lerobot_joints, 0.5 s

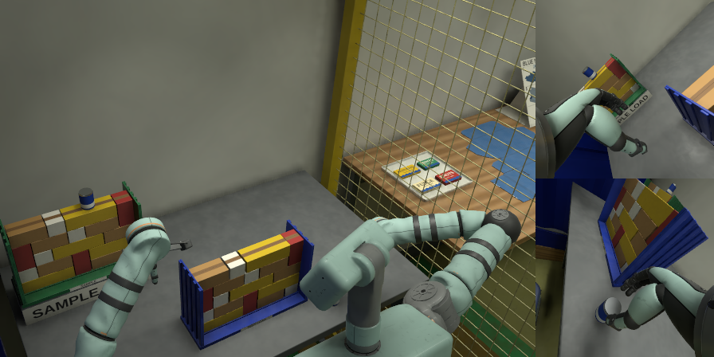R joints 74 103 -73 135 111 -40 13, 390 -236 77, -11 11 -99, 70 72 0, 46, tips 13 10 104, 18 69 105, 3 69 105. L joints 70 68 -13 114 122 -134 99, 498 258 276, 0 -8 -100, -100 1 0, 62, tips 13 -2 105, 18 -76 106, 3 -76 105. Torso joints 197. Base. Camera -393 556 1188, 67 -46 -58, -53 -84 5
{"right_j1.pos": 74.0, "right_j2.pos": 102.6, "right_j3.pos": -73.0, "right_j4.pos": 134.6, "right_j5.pos": 111.2, "right_j6.pos": -40.0, "right_j7.pos": 12.6, "right_grip.pos": 57, "right_thumb_x.pos": 12.8, "right_thumb_y.pos": 10.0, "right_thumb_z.pos": 104.4, "right_index_x.pos": 17.8, "right_index_y.pos": 68.8, "right_index_z.pos": 105.1, "right_middle_x.pos": 3.4, "right_middle_y.pos": 68.6, "right_middle_z.pos": 105.2, "left_j1.pos": 70.4, "left_j2.pos": 67.8, "left_j3.pos": -13.2, "left_j4.pos": 114.4, "left_j5.pos": 122.4, "left_j6.pos": -133.9, "left_j7.pos": 99.2, "left_grip.pos": 76, "left_thumb_x.pos": 12.5, "left_thumb_y.pos": -2.0, "left_thumb_z.pos": 104.7, "left_index_x.pos": 18.1, "left_index_y.pos": -76.5, "left_index_z.pos": 105.6, "left_middle_x.pos": 3.0, "left_middle_y.pos": -76.0, "left_middle_z.pos": 105.3, "t1.pos": 197.2, "forward.pos": 0.0, "left.pos": 0.0, "turn_left.pos": 0.0}

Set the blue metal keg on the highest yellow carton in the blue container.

{"right_j1.pos": 69.7, "right_j2.pos": 99.5, "right_j3.pos": -75.1, "right_j4.pos": 133.7, "right_j5.pos": 102.4, "right_j6.pos": -35.5, "right_j7.pos": 14.2, "right_grip.pos": 27, "right_thumb_x.pos": 12.8, "right_thumb_y.pos": 22.8, "right_thumb_z.pos": 104.4, "right_index_x.pos": 17.8, "right_index_y.pos": 55.4, "right_index_z.pos": 105.2, "right_middle_x.pos": 3.4, "right_middle_y.pos": 55.1, "right_middle_z.pos": 105.3, "left_j1.pos": 70.4, "left_j2.pos": 67.8, "left_j3.pos": -13.1, "left_j4.pos": 114.5, "left_j5.pos": 122.4, "left_j6.pos": -133.9, "left_j7.pos": 99.2, "left_grip.pos": 77, "left_thumb_x.pos": 12.6, "left_thumb_y.pos": -2.1, "left_thumb_z.pos": 104.8, "left_index_x.pos": 18.0, "left_index_y.pos": -77.0, "left_index_z.pos": 105.5, "left_middle_x.pos": 3.0, "left_middle_y.pos": -76.2, "left_middle_z.pos": 105.3, "t1.pos": 197.2, "forward.pos": 0.0, "left.pos": 0.0, "turn_left.pos": 0.0}
